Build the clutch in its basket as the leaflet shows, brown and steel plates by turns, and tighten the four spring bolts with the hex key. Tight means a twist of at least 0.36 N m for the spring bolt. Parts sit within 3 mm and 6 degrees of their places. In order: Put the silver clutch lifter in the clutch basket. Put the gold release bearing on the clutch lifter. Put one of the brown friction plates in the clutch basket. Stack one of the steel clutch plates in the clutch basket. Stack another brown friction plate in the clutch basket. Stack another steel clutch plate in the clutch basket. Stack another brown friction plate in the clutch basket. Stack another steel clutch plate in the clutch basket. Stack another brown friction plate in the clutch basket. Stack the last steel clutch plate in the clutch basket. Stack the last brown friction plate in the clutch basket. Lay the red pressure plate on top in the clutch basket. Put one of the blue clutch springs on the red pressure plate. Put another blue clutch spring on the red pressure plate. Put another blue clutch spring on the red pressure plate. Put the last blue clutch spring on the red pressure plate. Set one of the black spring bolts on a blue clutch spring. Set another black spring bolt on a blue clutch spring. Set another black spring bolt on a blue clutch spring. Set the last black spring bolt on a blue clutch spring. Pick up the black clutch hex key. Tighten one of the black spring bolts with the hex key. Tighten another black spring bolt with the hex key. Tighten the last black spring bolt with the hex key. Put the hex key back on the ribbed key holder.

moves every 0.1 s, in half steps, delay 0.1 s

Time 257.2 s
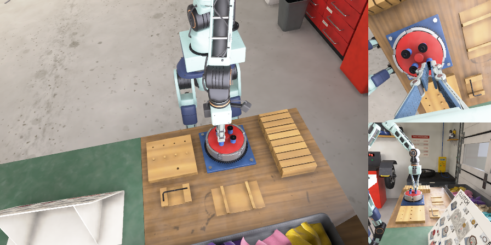C551 R509693384503600503504502400008e516564453

hold
R498504500
hold
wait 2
R498504500500508500500e510504498
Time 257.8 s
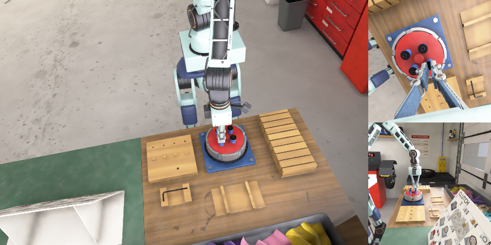C551 R509695384503600502504502400008e516565452

R498504500500546500500
R498504500500588500500
R498504500500608500500
R498504500502610500500e540514497
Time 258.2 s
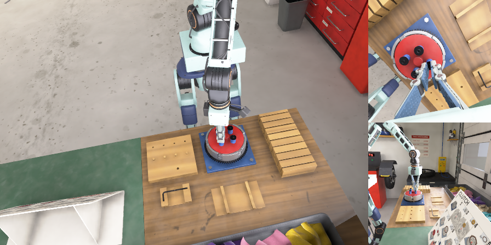C551 R508695383504600501470502405008e519566452

R498504500502610500500
R498504500500608502500
R498504500500594502500
R498504500500572500500
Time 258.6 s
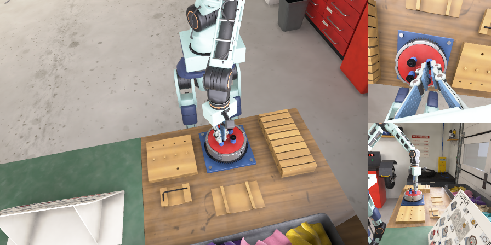C551 R504695383504600498410503457008e527568452

R498504500500548500500e524512497
R498504500502528500512
R498504500502514502500
hold
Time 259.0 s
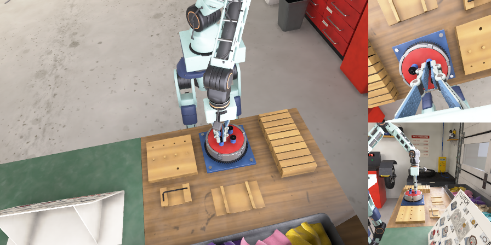C551 R502695384503600497400503494009e531570452

hold
R502500500
R498484498500498500500
R494466496498492500491
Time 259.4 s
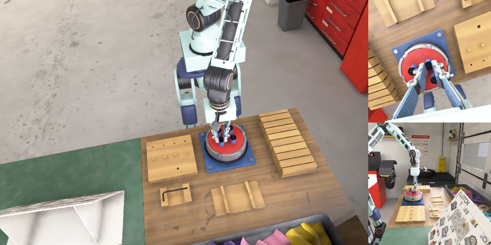C551 R502695384502600498400502496020e532570452

R480468488496478502500
R465482477494466506500
R455496471492458508500
R453502469492454508500
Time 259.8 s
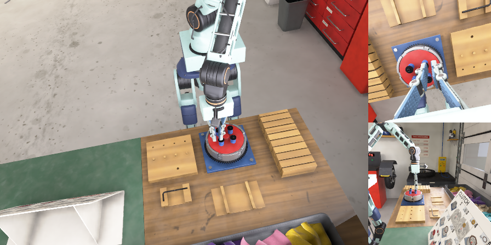C551 R498689381501600495402500481011e529568453

R451502469492454508500
R451502467490452508500
R453502467490452506500
R453502469490454508500
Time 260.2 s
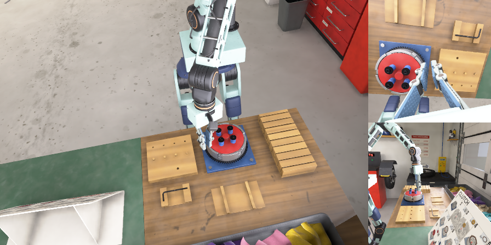C551 R489689373498599488415493448011e521567450

R451502469490454508500e464500489
R453502469490452508500
R453502469492452508500
R453500469492452508500
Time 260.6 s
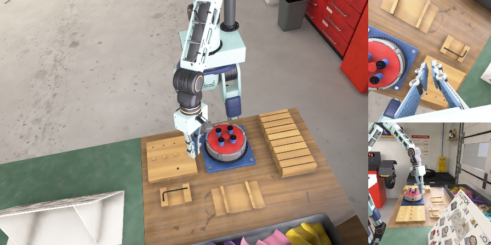C551 R480690366499598481439484422011e512567447

R451500469490452508500
R451500469490452508500
R451502469490452508500
R453506469490452506500
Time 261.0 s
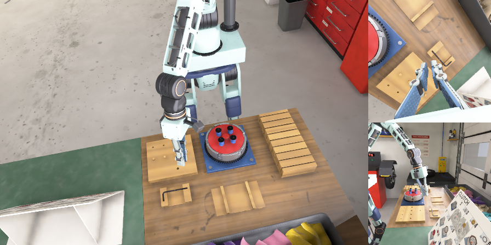C551 R471689359501597475472476407011e500568445

R457524467490456506500
R461548467492460506500
R477570475494474504500e455542465
R488578486496488502500e469544465
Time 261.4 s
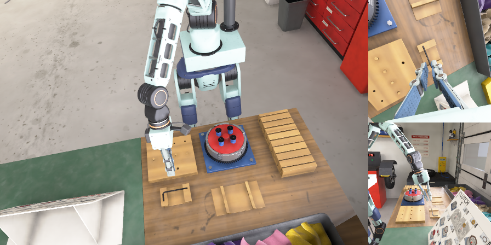C551 R463695353506595470506470405011e486573441

R498564492498496502500e479534473
R500544494
R502528496
R502518498
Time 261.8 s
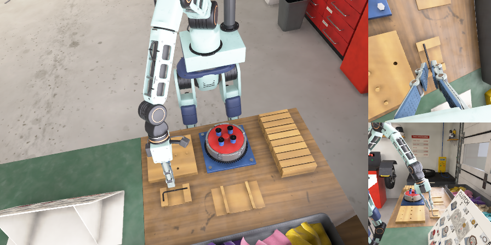C551 R461709351507595469512468406011e480581434

R500508500
hold
hold
R500500500
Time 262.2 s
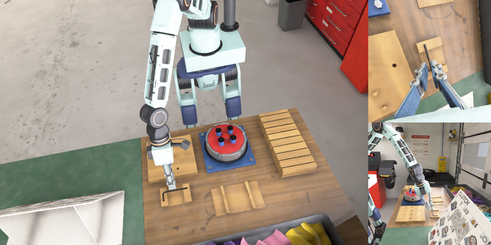C551 R462711350507595469511468406011e480582433

R500502498
R500508496
R500514492
R500518488
R500520488
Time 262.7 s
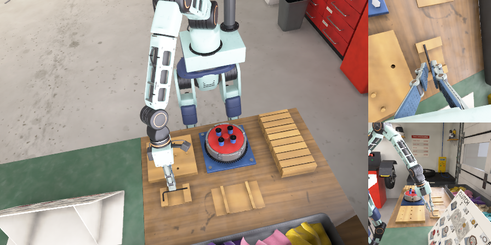C551 R462713349507595469511468406011e479584432

R502516492
R500514498
R500510500
R500506500
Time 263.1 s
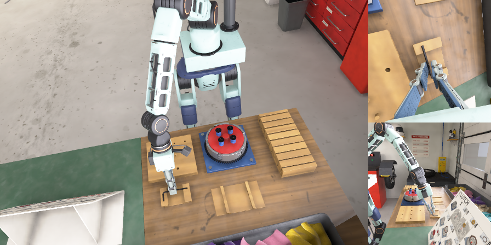C551 R462716348507595469511468406011e479587430

hold
hold
R500502500500500500489
hold
hold
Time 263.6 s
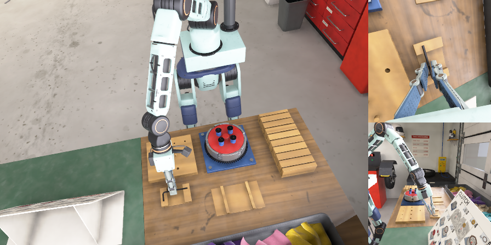C551 R462717348507595469511468406011e478587430

hold
hold
hold
R500492500
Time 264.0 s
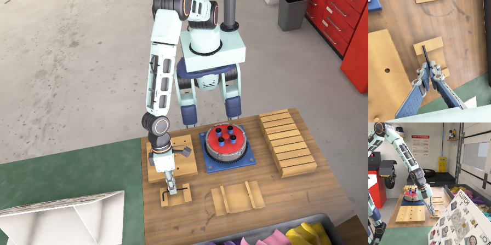C551 R462717348506595469511468406004e478587430

R500480500
R500468500
R502460500
R502464500
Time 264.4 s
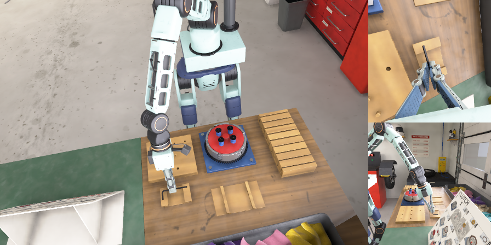C551 R462713348507595468511468406004e479585431

R500476500
R500486500
R500494500
hold
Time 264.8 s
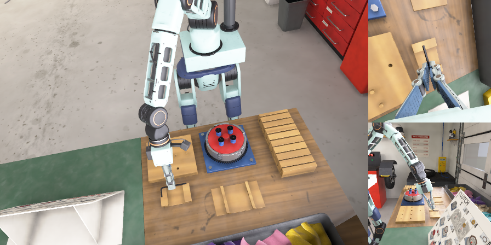C551 R462707348507595469511468406004e481581433

hold
R500490500502506500500
R500476502506514500500
R502460504510526500500
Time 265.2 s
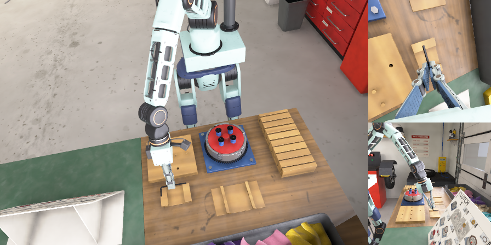C551 R462706348506595469508469405004e482581434

R504450506512536500500
R508444508516542498500e574492498
R510442512520544498500
R514450516522544497500
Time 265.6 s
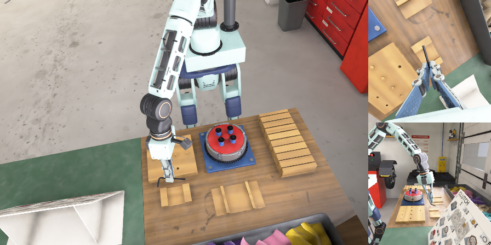C551 R462695349500598478481479404004e495578434

R516456518522544493500
R517462522522544491500
R521466525524544489500
R523472527522542487500
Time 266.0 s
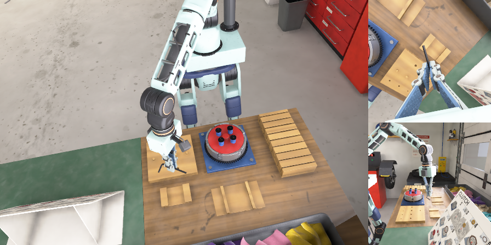C551 R464686353501600495450496414004e503579433

R525476529522542483500
R527480531520542480500
R529484531519540478500
R529488531519540476500
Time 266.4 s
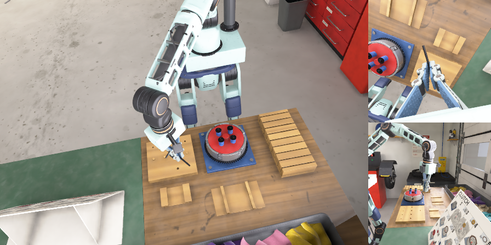C551 R469681359514599508426516435004e502582431

R531490533517540476500e484506496
R533492533515540474500e486498502
R535494535513538472500
R533496535511538470500
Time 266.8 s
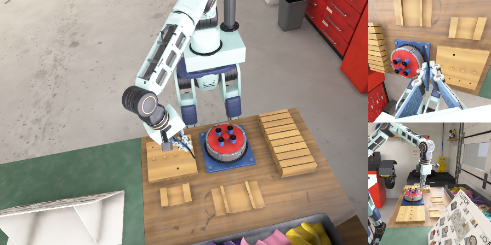C551 R475680367535593512415537463004e499582431

R533500535511538468500
R535500535509538468500
R535502535505538468500
R533504535503538468500
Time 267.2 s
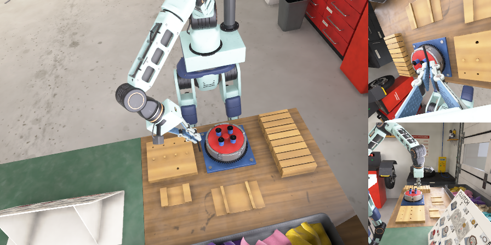C551 R482681375558581504419558490004e494578434

R531504533501538466500
R531506531499536466500
R529506531495536466500e478492513
R525506527493534468500
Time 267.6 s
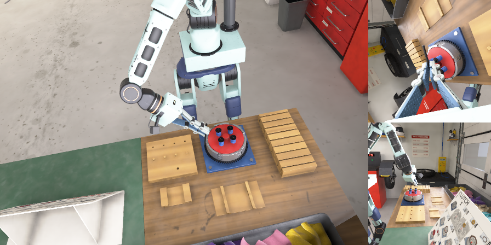C551 R489682383575564485437577511004e488574439

R523506523493530468500
R518504516493524474500
R514504512493520478500
R508512508494514484500
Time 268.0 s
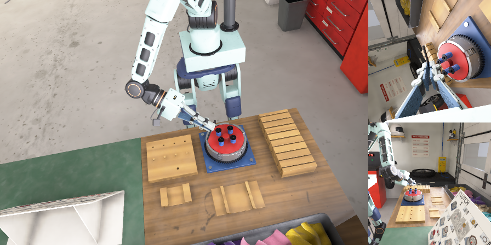C551 R494684387581545464458589517004e483575440

R506522506496508490500
R502524502
R500516500
R500508500
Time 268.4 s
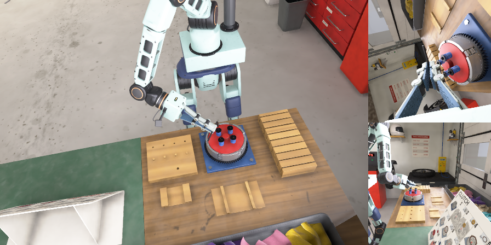C551 R495688388582539458465592517004e478578437

hold
hold
R502504502502500504500
R502510502504500506500
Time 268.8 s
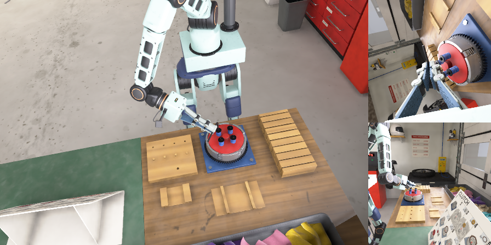C551 R495689388582540459465592517004e478579437

R502512502
R500510500
R500510500
R500508500
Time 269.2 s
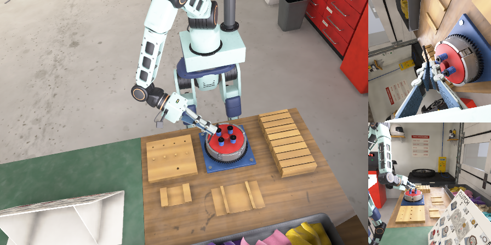C551 R495691389581542459462591519004e479579436

R500508500
R500506500
R500506500
hold
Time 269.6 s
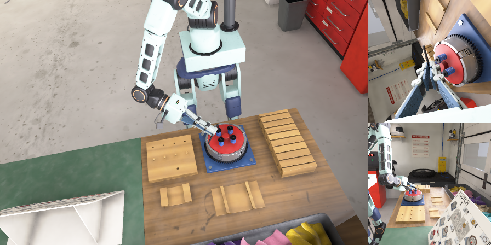C551 R495692389581541459463591519004e478580435

R500506500
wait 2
R500502500
R500498500
R502498498500492502500
R506498496500484502500
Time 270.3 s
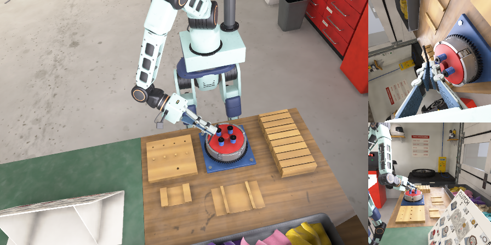C551 R495692389581542460462591519004e479580436

R506500494500480500500
R506500496500480500500
R504500496500482500500
R504504498500486500500
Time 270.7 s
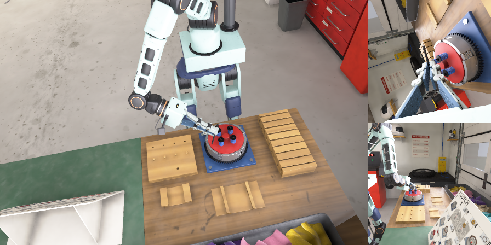C551 R497691387586543472459590513004e479582433

R502506498
R500508500500498500500
hold
hold
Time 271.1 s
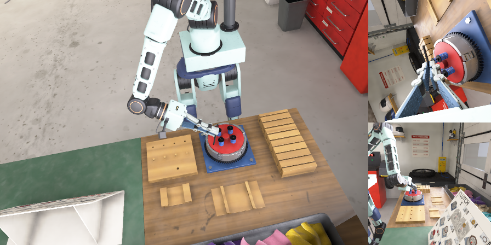C551 R497692387588542477460591511004e479585432

R500502500
R500498502498502502500
R496498504498512502500
R494498506500522500500e504482512
R492498506500526500500
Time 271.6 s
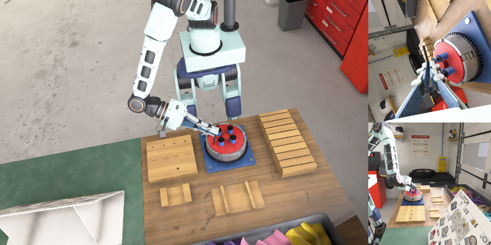C551 R497692387587542473459591512004e479583433

R494500506500528500500
R492500506500528500500
R492500508500526500500
R494502508502526500500
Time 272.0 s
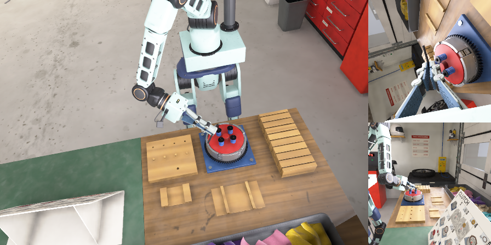C551 R495691389579542456463591520004e479579436

R494504508500526500500
R496506504500516500500
R500508500
hold
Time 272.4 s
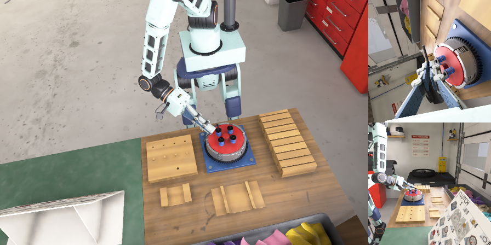C551 R493692391571542443468591526004e479576439

hold
hold
R500502500
R502498500500498502500
R504498496500486502500
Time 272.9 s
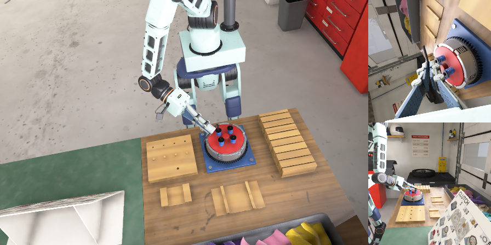C551 R493692391571542443468591527004e479576439

R506498492500474502500
R508500492500468500500
R508500492500470500500
R508500492498470500500
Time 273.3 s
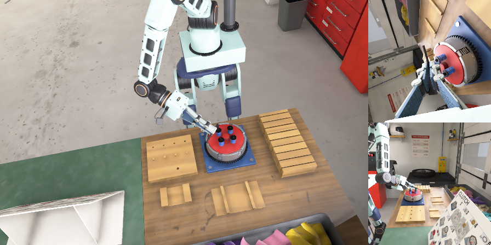C551 R495692389578543455463590521004e479578437

R508500492498470500500
R508500492500470500500e507528476
R508500492500470500500
R508500494500474500500
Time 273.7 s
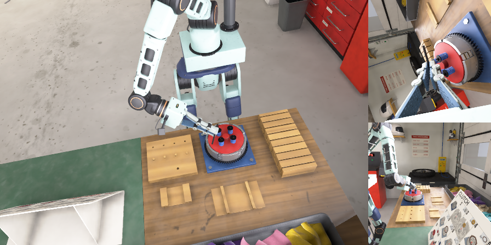C551 R497691387587543475459590512004e479583433

R506502496500478498500
R506502498500480498500
R506502498500482500500
R504504498
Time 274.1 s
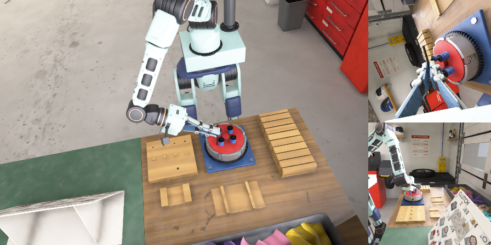C551 R499692386590542491458591504004e480588429

R502508500
R500508500498500500500
hold
hold
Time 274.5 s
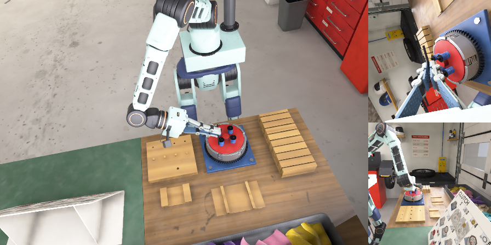C551 R500692386591542495458591502004e480590428

R500502500
R500498500498504502500
R496498504498514502500
R492498506500526500500
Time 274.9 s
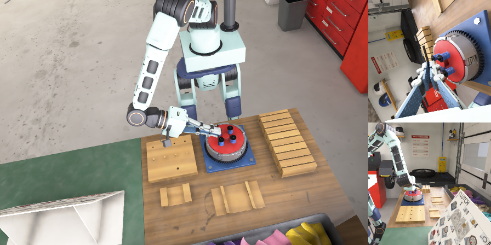C551 R500692386590542493458591503004e480589428

R490498508500532500500
R490500508500532500500
R490500508502532500500
R490500508502532500500e504476518
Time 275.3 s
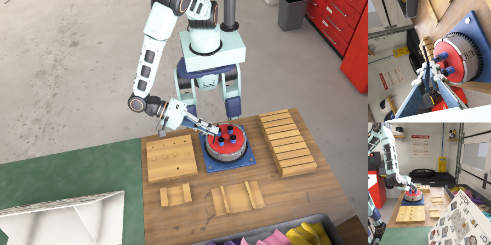C551 R497692388586542472460591513004e479583433

R492498508500532500500
R492500506500532500500
R490500506500532500500
R490500506500532500500
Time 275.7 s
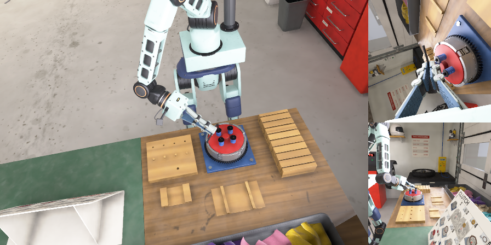C551 R494691390577542452464591522004e479578437

R494502510500530500500
R496502510500528500500
R496502508502528500500
R496502508502524500500
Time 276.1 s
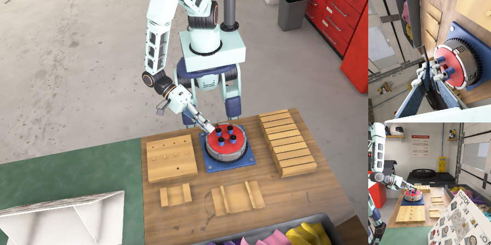C551 R492692392564542435470591530004e479574441

R498504506500514500500
R498508502
hold
hold
